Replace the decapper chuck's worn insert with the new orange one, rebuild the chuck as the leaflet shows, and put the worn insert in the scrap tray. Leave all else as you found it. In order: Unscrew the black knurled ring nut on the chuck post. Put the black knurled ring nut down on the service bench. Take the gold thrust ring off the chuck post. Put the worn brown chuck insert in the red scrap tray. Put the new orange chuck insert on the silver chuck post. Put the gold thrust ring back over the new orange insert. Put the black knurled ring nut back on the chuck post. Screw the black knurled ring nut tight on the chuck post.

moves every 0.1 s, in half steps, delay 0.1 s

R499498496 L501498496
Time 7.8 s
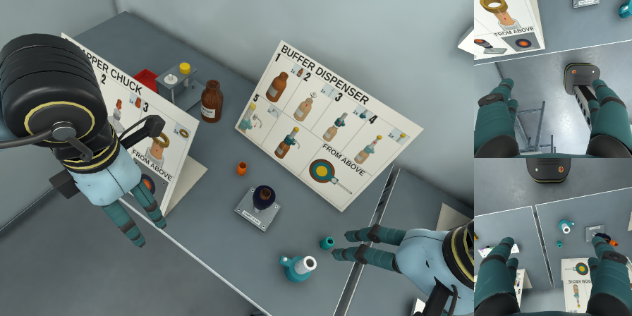C558 R564592259500600500426500567112t519434631i519566631m481566631r481434631e564547183 L469597285500600500573500432112t519566631i519434631m481434631r481566631e405538243

hold
R501500496 L498500498498502498500
R501500496 L496502497498506491500
L494506497494510487500e477536506
L496510497492516480500
L503516494489524473500e467570514
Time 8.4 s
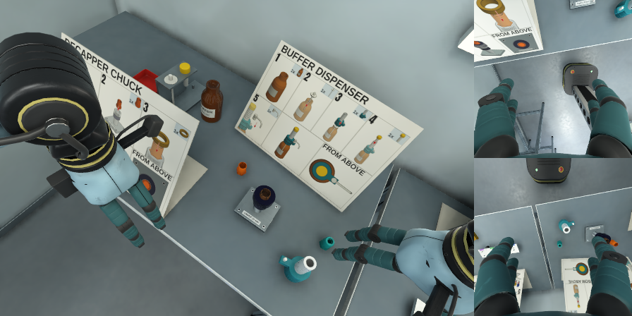C558 R565592259500600500426500568112t519434631i519566631m481566631r481434631e564547183 L469598285505600498571495430112t519566631i519434631m481434631r481566631e401542244

L514522490488534467500e470586521
L530526483487544463500e476600530
L549526477489556461500e492606541
L573524469491566460500e512606553
L595518459496578458500e534604566
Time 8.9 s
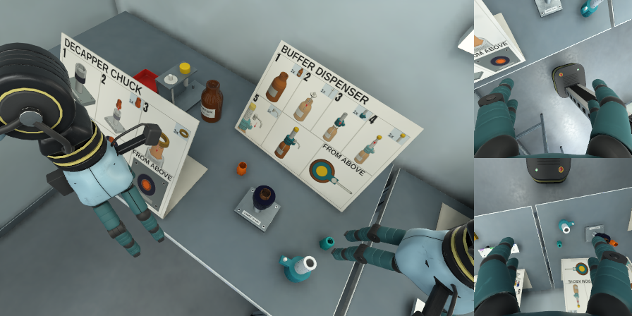C558 R564592259500600500426500568112t519434631i519566631m481566631r481434631e564547183 L474603283527595484544473414112t519566631i519434631m481434631r481566631e397561249

L612508448502588460500e557594572
Re497504504 L622496436508598461500e579574576
L627484425517604465500e595548577
Re498500502 L624474418526610470500e612514574
Re495500503 L616468414533610478500e622482566
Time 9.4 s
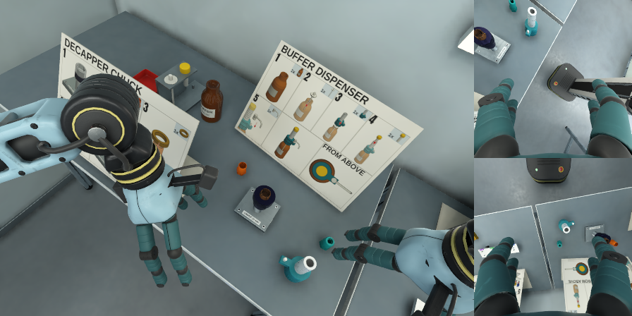C558 R564592260500600500426500568112t519434631i519566631m481566631r481434631e564547183 L498603271535587466474474407112t519566631i519434631m481434631r481566631e413576265

Re491502502 L599468417539606487500e620456554
L581468426542598494500e611436538
L561470436545590498500e604418520
L546472450546580505500e591410505
L533476464545570509500e576410494
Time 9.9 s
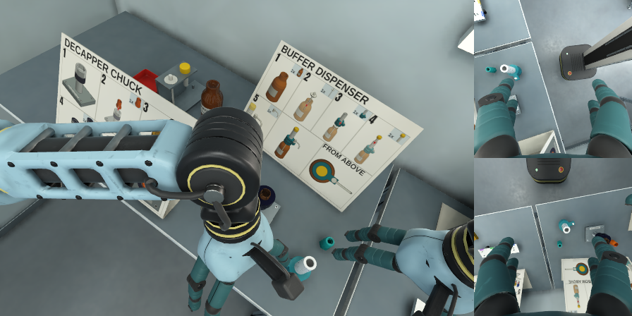C558 R565592260500600499426500568112t519434631i519566631m481566631r481434631e563546183 L517597256516595473415499447112t519566631i519434631m481434631r481566631e436563273

L523480476543558510500e564416486
L515482485537546511500e548426481
L508486491529534510500e536440481
L503488496521522508500e525458485
L500492498513512505500e518474489
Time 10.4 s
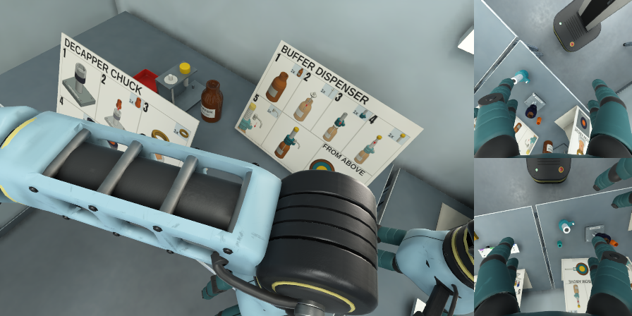C558 R565592259500600500426500568112t519434631i519566631m481566631r481434631e563546183 L521594253502600496402501482112t519566631i519434631m481434631r481566631e446548270

hold
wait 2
L501498496500500500500
hold
B500501500
B501505498
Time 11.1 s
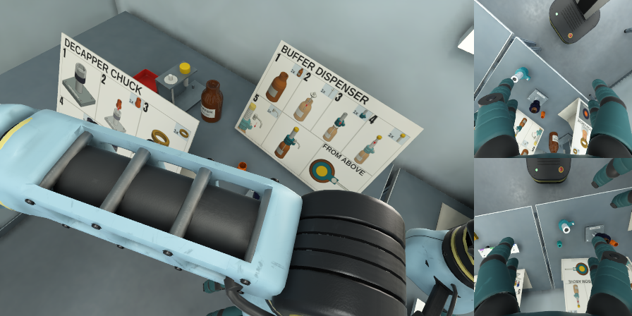C558 R565592259500600500426500568112t519434631i519566631m481566631r481434631e563546183 L521593253500600500401500486112t519566631i519434631m481434631r481566631e447547269

B504512494
B506520491
B508528488
B510535485
B512541482
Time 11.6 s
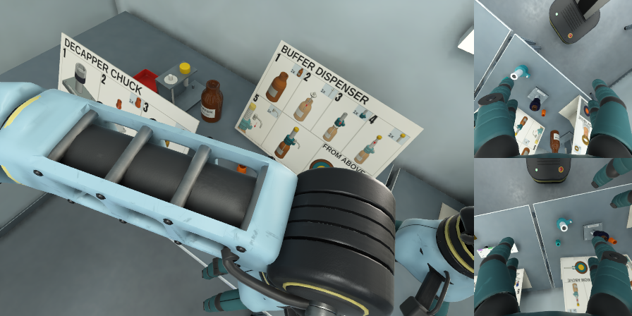C558 R563592265500600500428500570112t519434631i519566631m481566631r481434631e558546190 L519593260500600500401500489112t519566631i519434631m481434631r481566631e445547281

B514547479
B516552477
L498500500 B517557475
B518560473
B519563471
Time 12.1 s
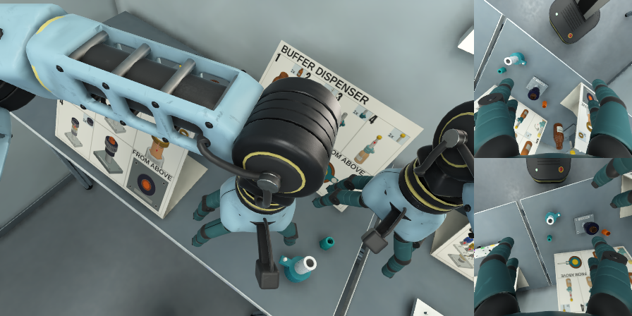C558 R558592282500600500434500575112t519434631i519566631m481566631r481434631e547546208 L514593280500600500400500496112t519566631i519434631m481434631r481566631e442547308

B520565471
B520566471
B521566471
B520566471
B520564471
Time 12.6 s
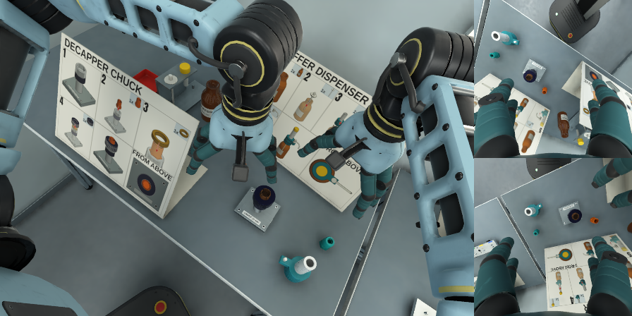C558 R554592304500600500442500582112t519434631i519566631m481566631r481434631e535546232 L510593307500600500400500507112t519566631i519434631m481434631r481566631e441547342

B519562472
B518558474
B516554476
B514549478
B513544481
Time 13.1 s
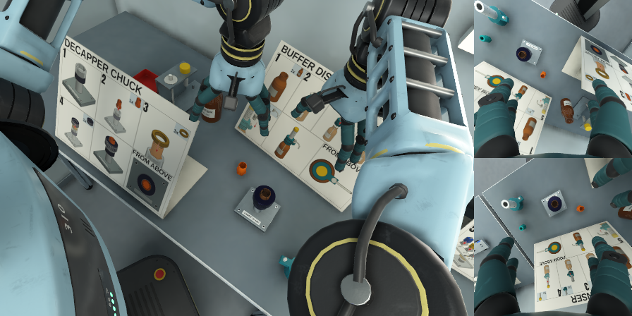C558 R552592324500600499450500587112t519434631i519566631m481566631r481434631e528546253 L509593332500600500401500516112t519566631i519434631m481434631r481566631e444547371

B511538484
B509531486
B507523489
B505516493
B502508497
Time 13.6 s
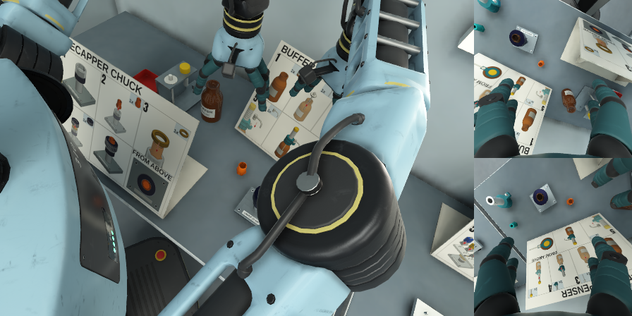C558 R552592336500600499455500589112t519434631i519566631m481566631r481434631e525546264 L509593345500600500402500521112t519566631i519434631m481434631r481566631e446546386

hold
hold
hold
hold
hold
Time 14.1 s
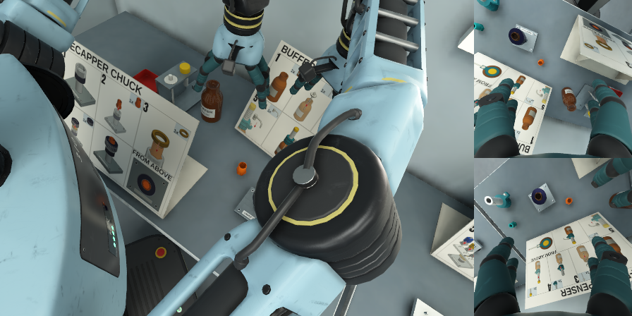C558 R552592335500600500455500589112t519434631i519566631m481566631r481434631e524546265 L509593345500600500402500522112t519566631i519434631m481434631r481566631e445547387

hold
hold
hold
R503506472500490500500t500507500i500493500m500493500r500507500 L510510481500504500500t500493500i500507500m500507500r500493500
R512512447500478500500t500512500i500488500m500488500r500512500 L523524466500508500500t500488500i500512500m500512500r500488500
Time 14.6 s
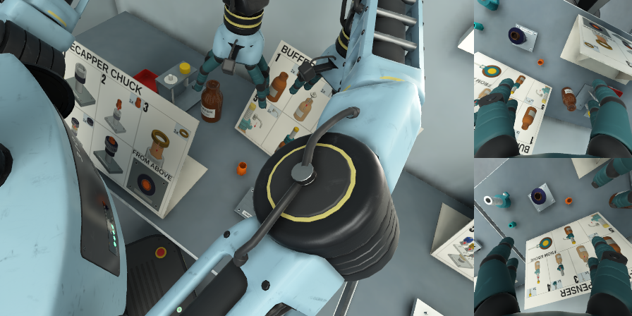C558 R552592336500600500455500589112t519434631i519566631m481566631r481434631e524546264 L509593346500600500402500522112t519566631i519434631m481434631r481566631e446547387

R523522413500464500500t500512500 L542544443500514500500t500488500i500512500m500512500r500488500
R530526386500454500500t500511499i500489499m500489499r500511499 L557558425500518500500t500489500i500511500m500511500r500489500
R531530370500448502500t500511500i500489500m500489500r500511500 L565566417500520500500t500489500i500511500m500511500r500489500
R530532365500446502500t500511500i500489500m500489500r500511500 L567570417500522498500t500489500i500511500m500511500r500489500e589514448
R528534367500444502500t500512500i500488500m500488500r500512500 L565570417500522498500t500491500i500511500m500511500r500489500e586518443
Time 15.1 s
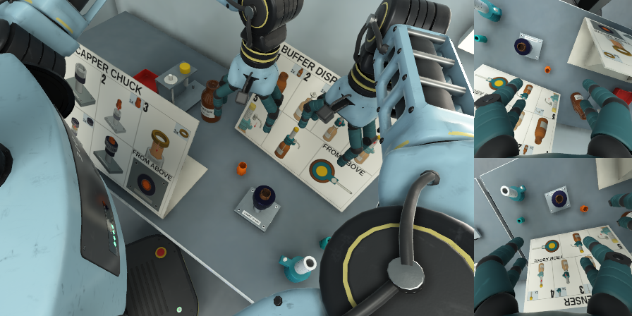C558 R558597316500600500432500573081t519452631i519549631m481549631r481451631e536541240 L520604334499600500405499532081t519548631i519450631m481451631r481550631e462549380

R526534366498444500500t500512500i500489500m500489500r500511500 L565572419500522498500i500509500m500509500r500491500e585526439
R526534366498444500500t500510500i500489500m500489500r500511500 L558580420498520498500i500503500m500503500r500497500e581534438
R526536366498444502500t500505500i500495500m500495500r500505500 L553588427498518498500t500493499i500510499m500510499r500490499
R531542372498444502500t500503500i500495500m500495500r500505500 L542592439499516496500t500484498i500521497m500521497r500479497
R532550378498448502500t500502500 L531592455499512496500t500501500i500499500m500499500r500501500
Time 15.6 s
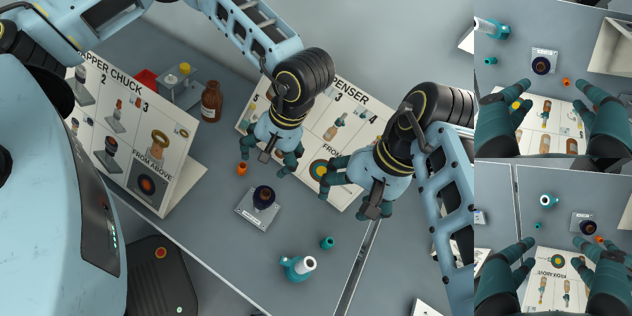C558 R564605289501600501408500540053t519466631i519536631m481536631r481464631e540545214 L533620318499600500411499546060t519538631i519462631m481462631r481538631e478555367

R526566397498456500500t500507499i500490499m500490499r500510499 L517576473i500494500m500494500r500506500
R517578420498466500500t500502499i500497499m500497499r500503499 L507556487498504498500
R508576449498476500500t500499500i500499500m500499500r500501500 L500532498t500504500
R503562472
R500538488 L498504502
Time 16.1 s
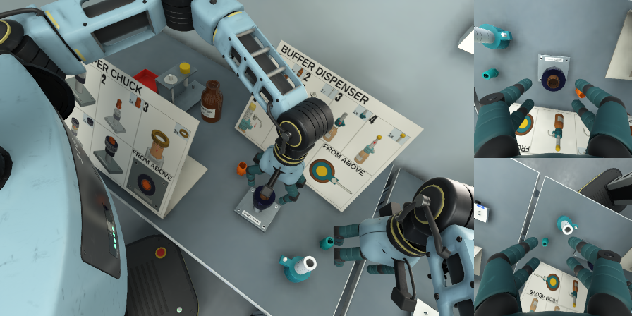C558 R570619271500600500401500514046t519469631i519531631m481531631r481469631e541553201 L536633313500600500413500550064t519541631i519460631m481460631r481540631e482561364

R498518498i500501500m500501500r500499500
hold
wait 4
R496498501 L496498501
R494496501
L494498501
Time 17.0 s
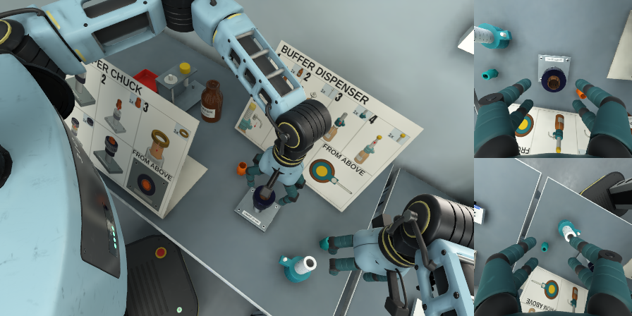C558 R570623270500600500401500513048t519468631i519532631m481532631r481468631e541554200 L536634313500600500413500550065t519541631i519460631m481460631r481540631e482561365

L496498501
hold
hold
L498522502
L498544500500502500500
L496560499
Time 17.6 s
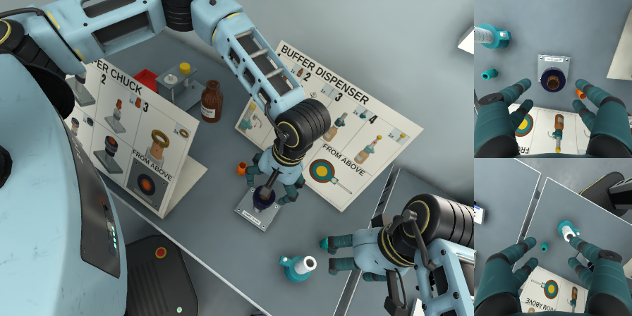C558 R569622270500600500401500513048t519468631i519532631m481532631r481468631e541554200 L536635313500600500413500550065t519541631i519460631m481460631r481540631e482562365

L496562501
L496556501
L496548501e508516491
Re501494506 L496532501e504510491
Le503504496
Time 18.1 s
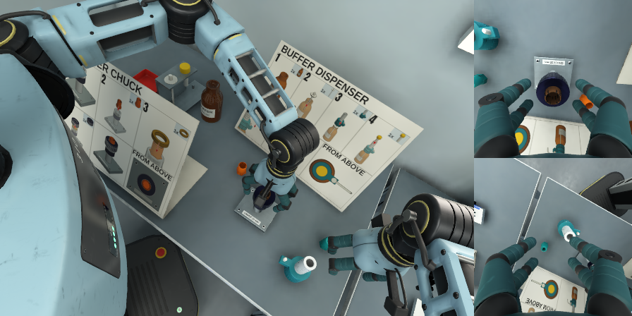C558 R569622270500600500401500513048t519468631i519532631m481532631r481468631e541554200 L536647313500600500414500550065t519541631i519460631m481460631r481540631e484567363

hold
hold
hold
L498500500500496500500t500494500i500506500m500506500r500494500
L498500500500492500500t500488500i500512500m500512500r500488500
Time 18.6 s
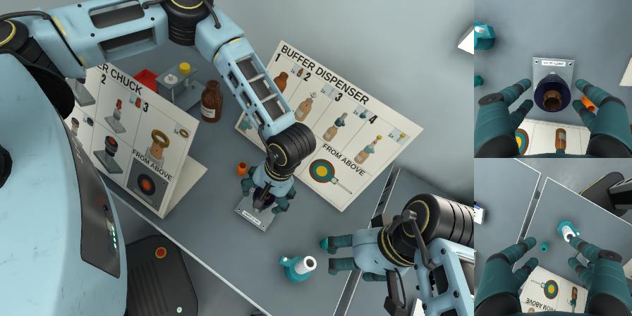C558 R569622270500600500401500513048t519468631i519532631m481532631r481468631e540553201 L536648313500600500413500550064t519540631i519460631m481460631r481540631e484567363

L498500502500490500500t500488500i500512500m500512500r500488500
L497500504500488500500t500488500i500512500m500512500r500488500
L497498504500482498500t500488500i500512500m500512500r500488500
L498498502500474498500t500495499i500508499m500508499r500492499
L498498502500460500500t500488496i500521494m500520494r500480494
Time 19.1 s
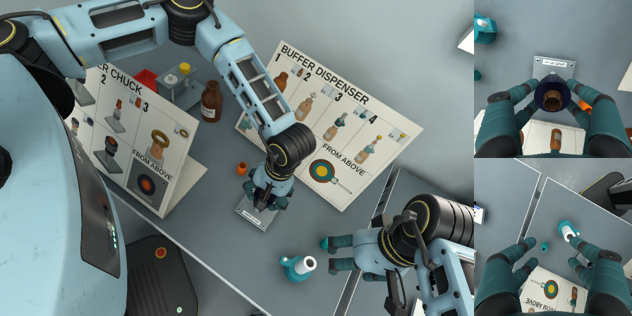C558 R569622270500600500401500513048t519468631i519532631m481532631r481468631e540553201 L536648313500600500409500540038t519526632i519472632m481472632r481527632e484567363

L498500502500442500500t500480491i500533485m500533485r500469486
L498498502500410500500t500478491i500535484m500535484r500467485
L498498502500378500500m500533485
L498496502500356500500t499482494i500530488m500529488r500471488e501488494
L498496502500348500500t499486496i500525491m500524491r500476491
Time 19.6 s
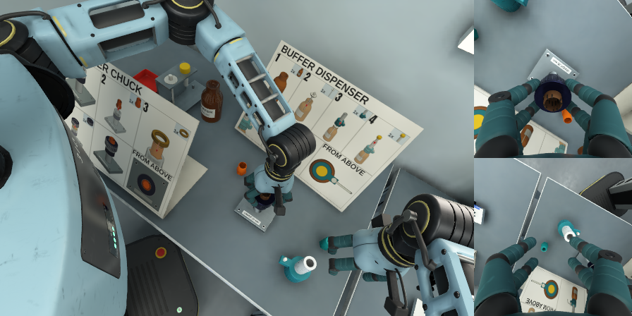C558 R570622270500600500401500513048t519468631i519532631m481532631r481468631e540553201 L536649313500600500403500475035t519525630i519474631m481475631r481525631e484566363

L498496502500346500500t499483494i500529488m500527489r500473488
L498496502500346500500t499481493i500532486m500531487r500469486e502484492
L498496502500346498500t499479492i500533485m500532486r500467485
L498496502500346498500
L498496502500346500500
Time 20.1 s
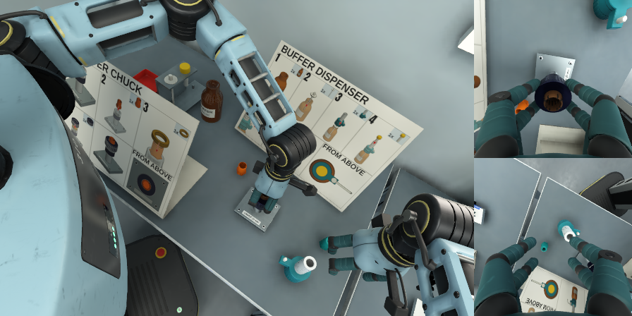C558 R570622270500600500401500513048t519468631i519532631m481532631r481468631e540553201 L536649313500600500479500402035t519525630i519474631m481475631r481525631e485563361

L498498502500346500500t499480493e503480486
L498498502500346500500
L498498502500346500500
L498498502500346500500
L498498502500346500500
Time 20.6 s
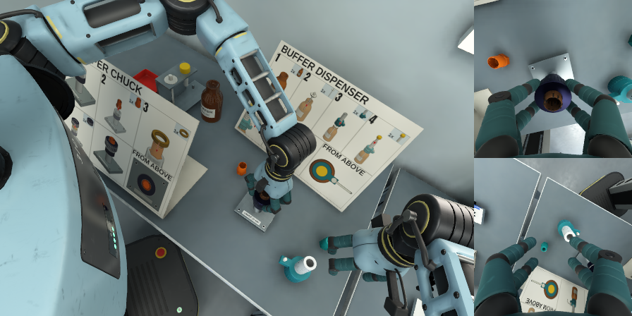C558 R569622270500600500401500513048t519468631i519532631m481532631r481468631e540553201 L536649313500600500578500438035t519525630i519474631m481475631r481525631e485559359

L498498502502346500500e505476476
L498496502502346500500
L498496502502346500500
L496498501500346500500
L496498501500346500500
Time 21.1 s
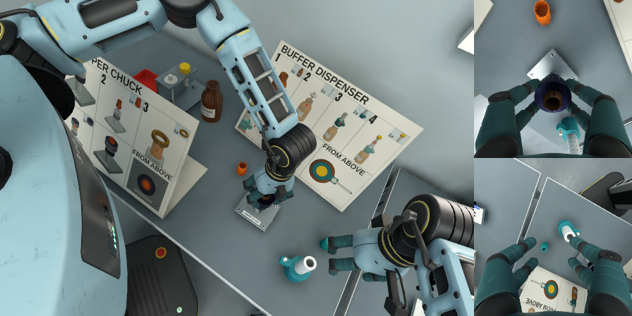C558 R570622270500600500401500513048t519468631i519532631m481532631r481468631e540553201 L536648313500600500590500543035t519525630i519474631m481475631r481525631e485553355

L496498501500346500500
L496498501500346500500e502484480
L496498501500346500500
L496498501500346500500
L496498501500354500500
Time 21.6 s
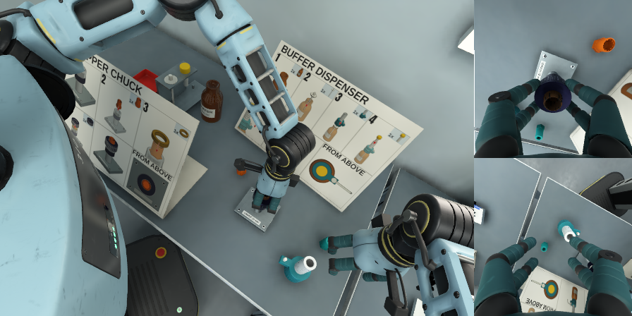C558 R570622270500600500401500513048t519468631i519532631m481532631r481468631e540553201 L536648313500600500502500600034t519525630i519474631m481475631r481525631e485548350

L496498501500394500500
hold
hold
hold
hold
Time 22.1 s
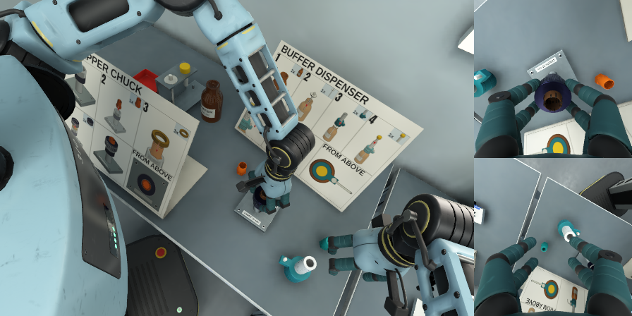C558 R570622270500600500401500513048t519468631i519532631m481532631r481468631e540553201 L536648313500600500456500590034t519525630i519474631m481475631r481525631e485546347

L498498502500504500500t499485495i501526490m501525490r501475490
L498500502500508500500t500495499i500509498m500509498r500491498
L496500501500514500500t500501500i500499500m500499500r500501500
L496498501500526500500t500503500i500497500m500497500r500503500
L496500501500562500500t500505500i500496500m500495500r500505500
L496500501500600500500t499509500i500493500m500492500r500508500
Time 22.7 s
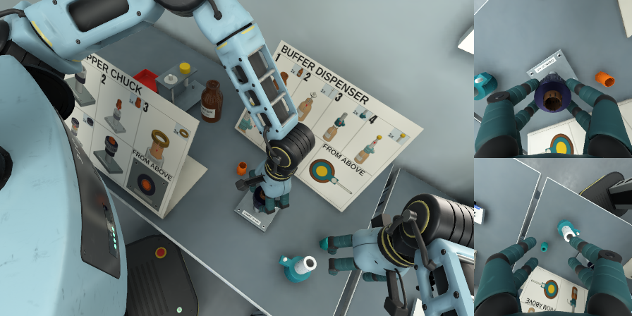C558 R569622270500600500401500513048t519468631i519532631m481532631r481468631e540553201 L536648313500600500466500594040t519527630i519471631m481472631r481528631e485547348

L498498502500628500500t499507501m500492500
L498498502500640500500
L500498502500642500500i500498500m500498500r500502500
L498500500500644500500
L498498500500644500500m500501500
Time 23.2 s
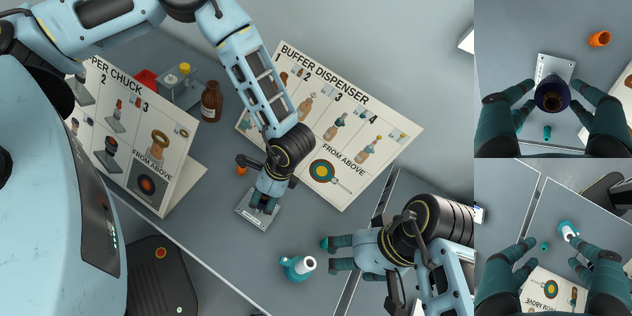C558 R569622270500600500401500513048t519468631i519532631m481532631r481468631e540553201 L536648313500600500554500584054t519535631i519465631m481464631r481535631e485553354

L498498500500644500500
L498498502500644500500
L498500502500644500500
L498500502500644500500
L496500499498642500500
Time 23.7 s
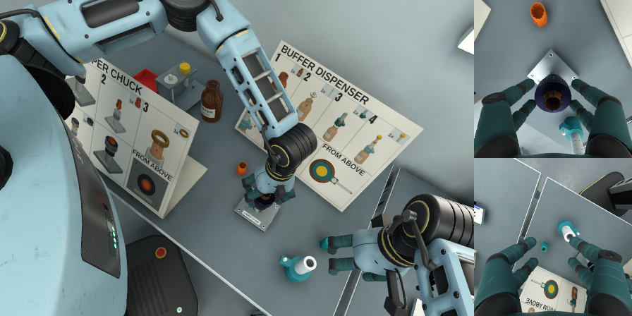C558 R569622270500600500401500513048t519468631i519532631m481532631r481468631e540553201 L536648313499600500600501496054t519535631i519465631m481465631r481535631e485558358

L496498499498642500500e498516512
L496498501498642500500
L498498502500644498500
L498500500500644498500
L498500500500644500500
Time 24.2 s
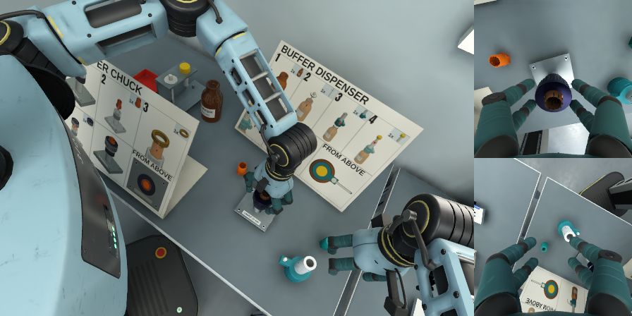C558 R569622270500600500401500513048t519468631i519532631m481532631r481468631e540553201 L536648313500600500547500412054t519535631i519465631m481465631r481535631e485562361

L498500502500644500500
L498500502498644500500e498514508
L498500502498644500500
L498498502500644500500
L498500502500642500500
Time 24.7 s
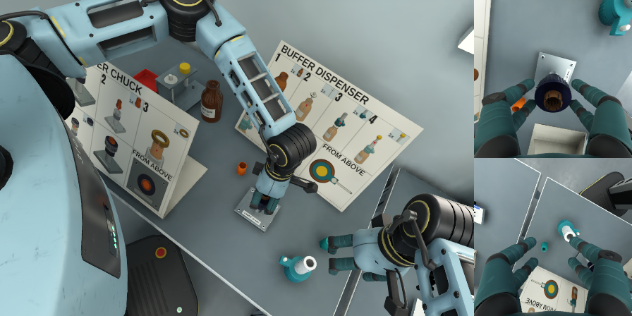C558 R570622270500600500401500513048t519468631i519532631m481532631r481468631e540553201 L536648313500600500448500415054t519535631i519465631m481465631r481535631e484565362

L496500501500642500500
L498500502500636500500
L496500501500598500500
L498498500
L498498500500518500500
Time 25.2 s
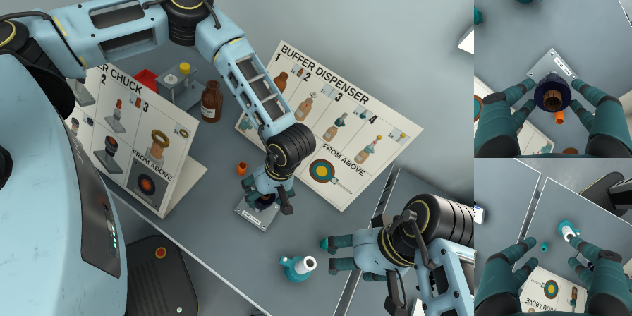C558 R569622270500600500401500513048t519468631i519532631m481532631r481468631e540553201 L536648313500600500401500489054t519535631i519465631m481465631r481535631e484568364

hold
hold
hold
L496498501500488500500t500488500i500512500m500512500r500488500
L496498501500470500500
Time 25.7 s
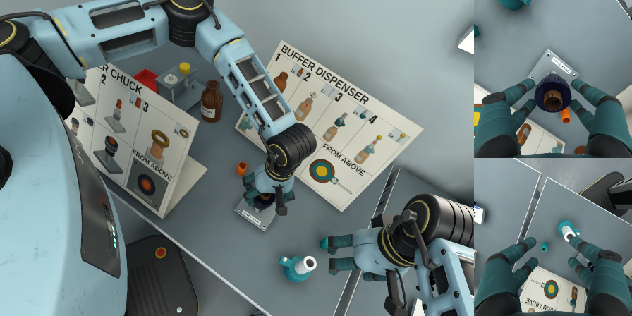C558 R570622270500600500401500513048t519468631i519532631m481532631r481468631e540553201 L536648313500600500400500492051t519533631i519466631m481466631r481534631e484568363

L496498501500432500500t500488500i500512500m500512500r500488500e501490496
L498498502500396500500t500497499i500505499m500505499r500496499
L498498502500370498500t500489496i500519494m500518494r500483495
L498500502500360498500t500480492i500532487m500530487r500471488
L496500501500358498500t500477491i500535484m500533485r500467485
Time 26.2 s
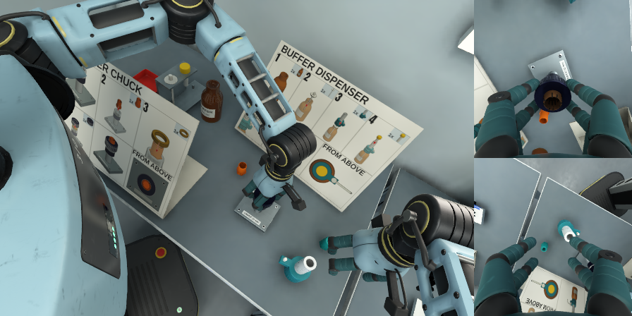C558 R570622270500600500401500513048t519468631i519532631m481532631r481468631e540553201 L536648313500600500429500429036t519525631i519474631m481474631r481526631e484566363

L496498501500356500500i500533485m500532486r500468486e502484492
L498498502500356500500t499479492
L498498502500356500500
L498498502500356498500
L498498502500356498500
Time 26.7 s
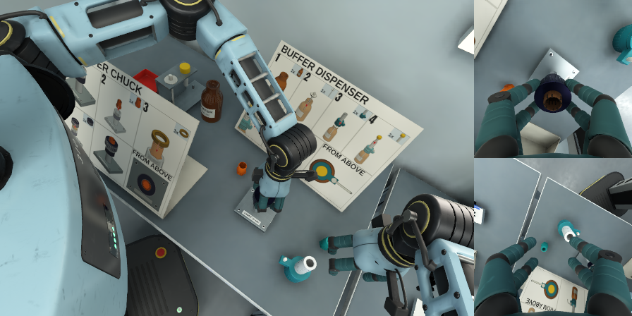C558 R570622270500600500401500513048t519468631i519532631m481532631r481468631e540553201 L536648313500600500525500403034t519525630i519474631m481475630r481525630e485563361

L498498502500356500500e502482488
L498498502500356500500
L498498502500356500500
L498498502500356500500
L498498502500356500500
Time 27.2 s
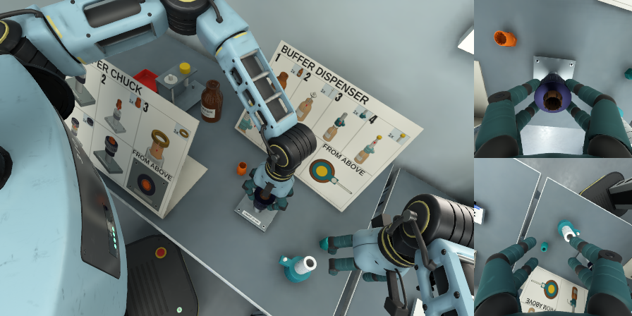C558 R570622270500600500401500513048t519468631i519532631m481532631r481468631e540553201 L536648313500600500596500472034t519525630i519474630m481475630r481525630e485559359

L498498502500358500500
L498498502502358500500e502478480
L498500502502356500500
L498500502500356500500
L498500502500356500500
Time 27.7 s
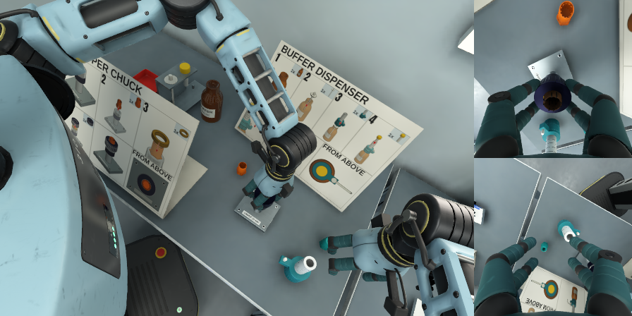C558 R569622270500600500401500513048t519468631i519532631m481532631r481468631e540553201 L536648313500600500573500569034t519524630i519474630m481475630r481525630e485554355

L498500502500356500500
L496500501500356500500
L496500501500356500500
L496500501500364500500e502474466
L496500499500402500500
